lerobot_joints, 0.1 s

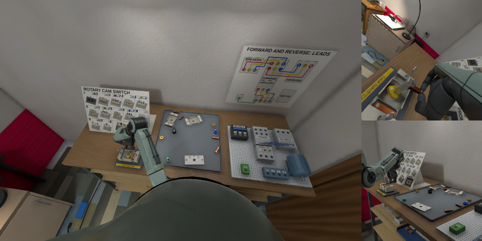R joints -38 16 93 27 -82 -53, 461 419 40, 9 0 -100, -3 100 0, 0, tips 22 42 129, 25 69 131, 8 53 78, -14 50 70. Torso joints 725. Base. Camera 103 16 833, 60 13 -79, 21 -98 0
{"j1.pos": -37.7, "j2.pos": 16.0, "j3.pos": 93.0, "j4.pos": 26.6, "j5.pos": -82.4, "j6.pos": -52.7, "grip.pos": 0, "thumb_x.pos": 22.3, "thumb_y.pos": 42.5, "thumb_z.pos": 128.7, "index_x.pos": 24.8, "index_y.pos": 68.6, "index_z.pos": 130.9, "middle_x.pos": 8.3, "middle_y.pos": 53.2, "middle_z.pos": 78.0, "ring_x.pos": -13.5, "ring_y.pos": 50.4, "ring_z.pos": 69.6, "t1.pos": 724.5, "forward.pos": 0.0, "left.pos": 0.0, "turn_left.pos": 0.0}

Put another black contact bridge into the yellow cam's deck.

{"j1.pos": -38.8, "j2.pos": 14.5, "j3.pos": 95.3, "j4.pos": 25.3, "j5.pos": -82.3, "j6.pos": -52.0, "grip.pos": 0, "thumb_x.pos": 22.8, "thumb_y.pos": 45.8, "thumb_z.pos": 127.6, "index_x.pos": 25.4, "index_y.pos": 65.2, "index_z.pos": 129.5, "middle_x.pos": 8.3, "middle_y.pos": 52.7, "middle_z.pos": 78.5, "ring_x.pos": -13.5, "ring_y.pos": 50.4, "ring_z.pos": 69.5, "t1.pos": 724.6, "forward.pos": 0.0, "left.pos": 0.0, "turn_left.pos": 0.0}
